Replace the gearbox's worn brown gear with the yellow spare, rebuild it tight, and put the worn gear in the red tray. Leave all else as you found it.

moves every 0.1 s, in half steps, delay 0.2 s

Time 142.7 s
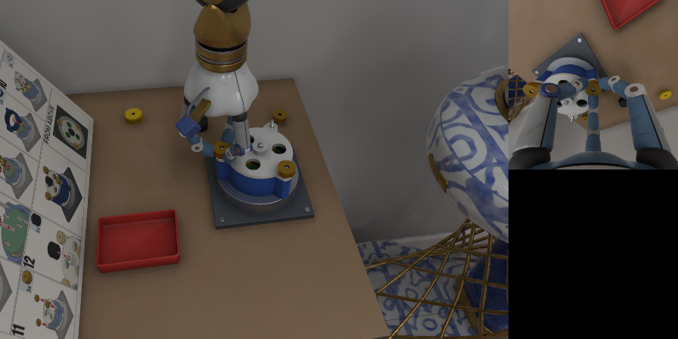C549 R492621362500600500430500572019t500483646i515509646m484509646e551502351

R500500502500384500500
R500500502502384500500
R500500502502386500500e497498527
R498500502500386498500
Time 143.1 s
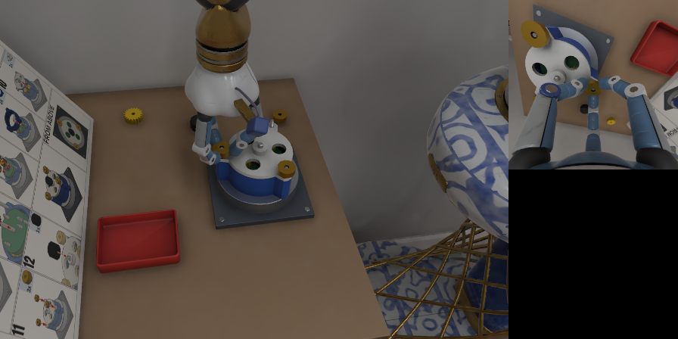C549 R492621362500600500400500502019t500483646i515509646m484509646e551500359

R498500502500386498500
R498500500500386500500
R500502500500386500500
R500502500500386500500
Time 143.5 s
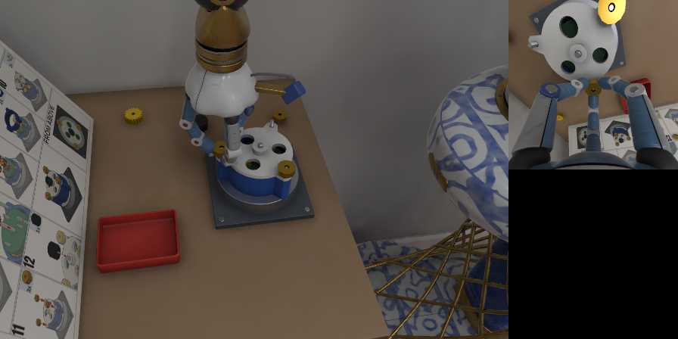C549 R493621362500600500444501417019t500483646i515509646m484509646e550500366

R498502500500384500500
R500502500500384500500
R500502500500384498500
R500502498500386498500
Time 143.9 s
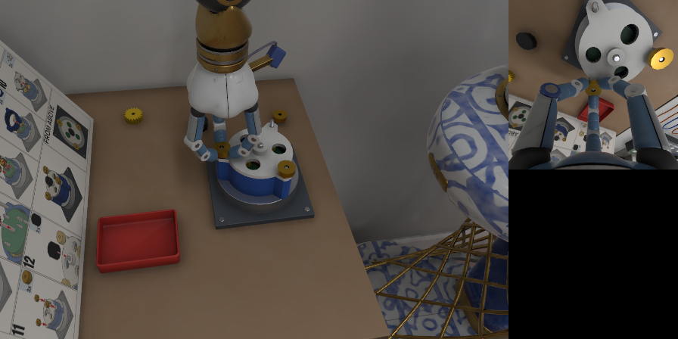C549 R492621362500600500519500402019t500483646i515509646m484509646e550501374

R500502498500386500500m516492492
R502502498500386500500
R502502498500384498500
R502504498500392498500t500511495i486492493m512494494
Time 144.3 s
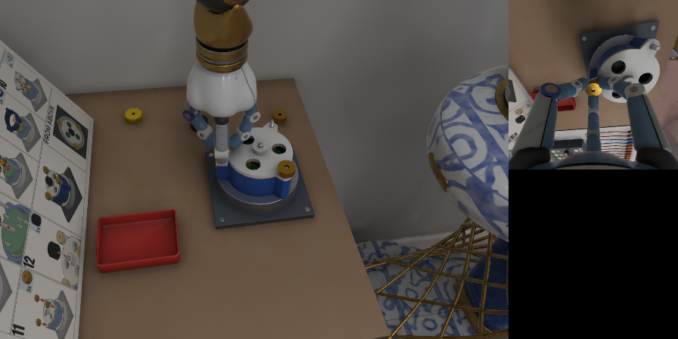C549 R492621362500600500593501463019t500483646i515509646m484509646e549503382

R502504498500428500500t500504498i495497498m504498498
R502502500500478500500t500499500i501500500m499500500
R502504500500540500500t500499500i501500500m499500500e500500498
R502504500500592500500t500498500i501501500m499501500
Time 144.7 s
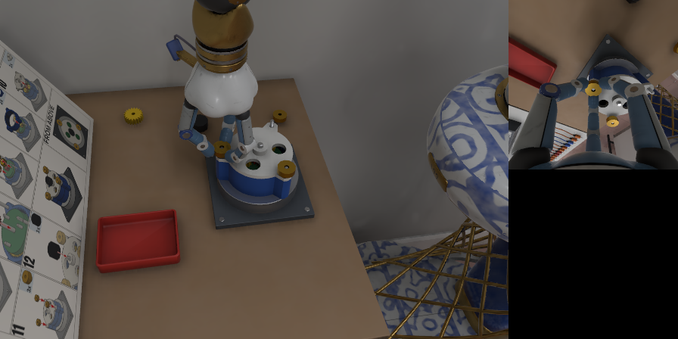C549 R492621362499600500596501527020t500483646i516510647m484510646e549505389

R502502500500614500500t500498500i501501500m498501500
R500498500500618500500t500497500i503502500m497501500
R500498500500616500500m498501500
R500500500500616502500t500498500m499500500
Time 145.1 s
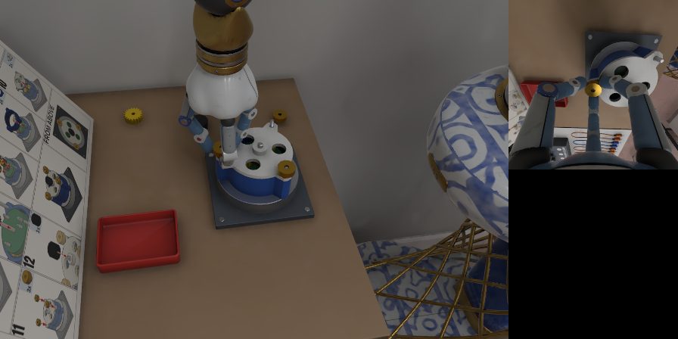C549 R492621362500600500592500460025t500480647i518510647m482511646e549504385

R500500500500616502500
R500498500500616500500
R500498500500616500500
R500500500500616500500t500499500
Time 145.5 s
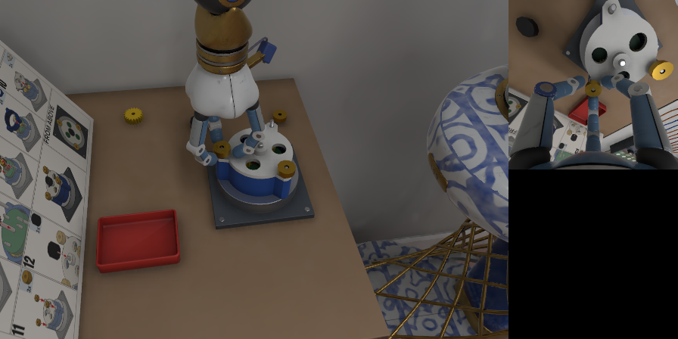C549 R492621362500600500525500403029t500477647i520511647m480512646e549501377

R500500500500614500500
R500498500500616502500m499500500
R500498500500614502500
R500500500498616500500
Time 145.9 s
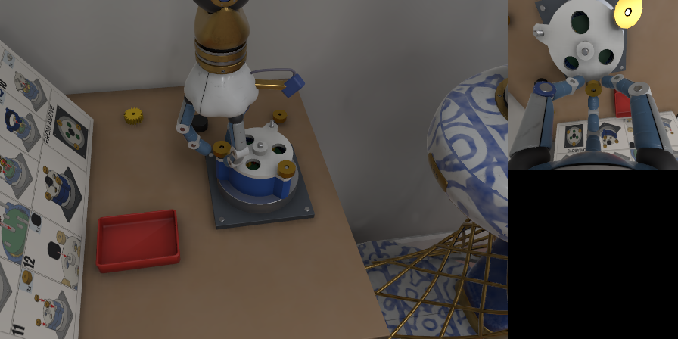C549 R492622362501600500440501420030t500476647i520511647m480511646e550501370

R500500500498616500500
R500500500500614500500
R500500500500614500500
R500500500500616500500
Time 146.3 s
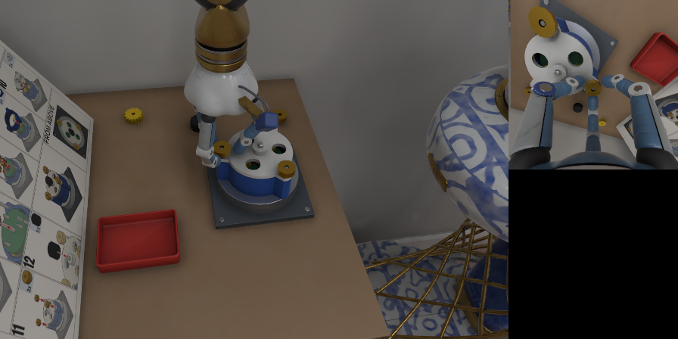C549 R492621362500600500400500497031t500476647i520511647m479511646e550500362

R500498502500616500500
R500498500500614500500
R502500500500616500500
R502500500500616500500
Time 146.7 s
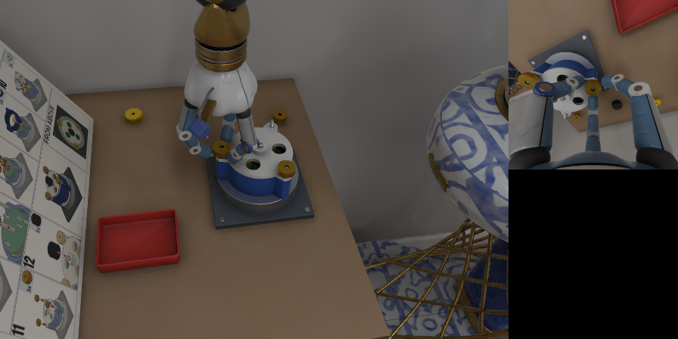C549 R492621362500600500435501576031t500476647i520511647m479511646e550501355

R500500500500616500500
R500500500500616500500
R500500500500616500500e504516455
R500498500500616500500
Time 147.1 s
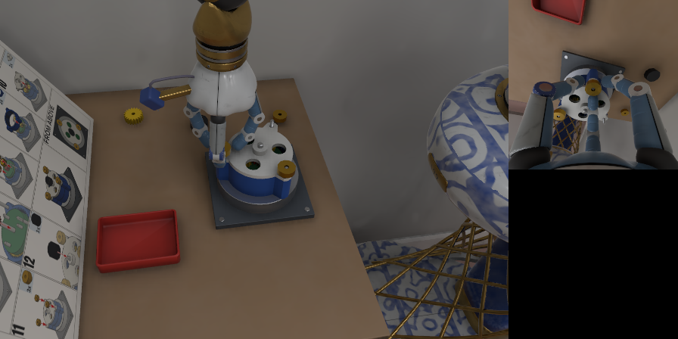C549 R492621362500600499519501598031t500476647i520511647m479511646e551503347

R500500500500614500500
R500500500500616500500t500503500i498499500m502499500
R502500500500614498500t500505500i496497500m504498500
R502500500500608500500t500505500i496497500
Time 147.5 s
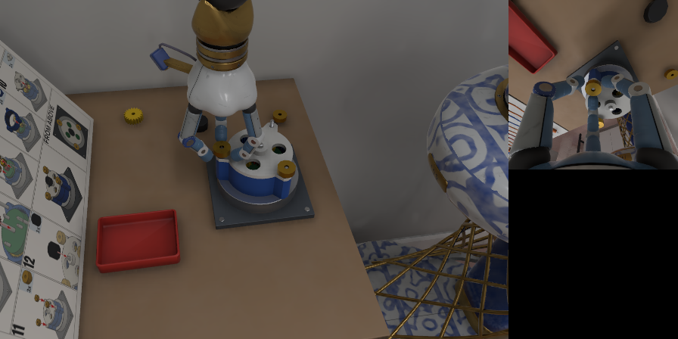C549 R492621362500600500589501546031t500476647i520511647m479511646e551507337

R500500500500566500500t500505500i495497500m504498500
R500500500t500501500i495498500m504498500
R500500500500502500500i499500499m504498500
Rt500507497i492496496m506497497
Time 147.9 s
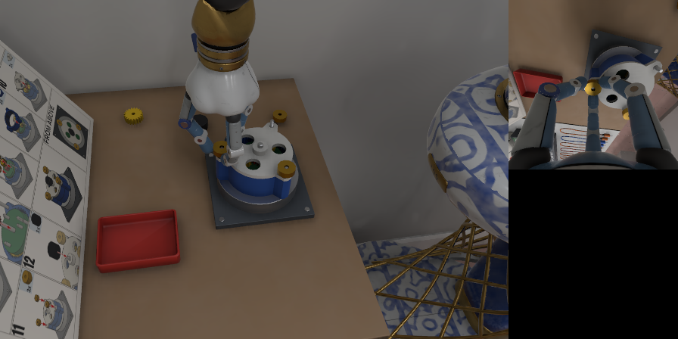C549 R492621362499600500599501485022t500481647i517509647m483510647e552511331

R500500500500492500500t500513494i486492492m512493493
R500500502502450500500t500511495i487493493m510494494
R500500502502406500500
R500500500500388500500i488492494m511496495
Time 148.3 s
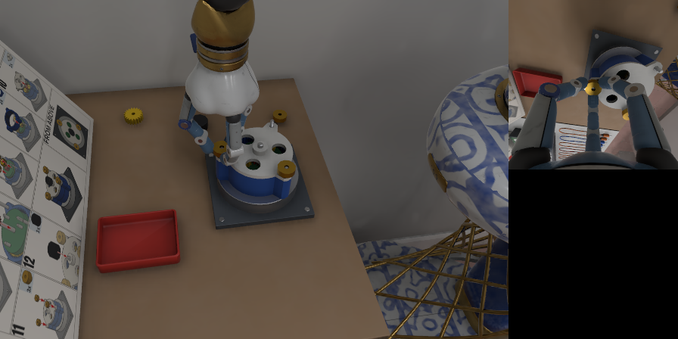C549 R492621362499600500599501488020t500482647i516509647m484509646e552511331

R500498500500386500500t500510496i488491494m513495494
R500498500500386500500t500511495i487490492m514495493
R500500500500384500500t500512495i486490492m515495493
R500500502500384500500t500511495
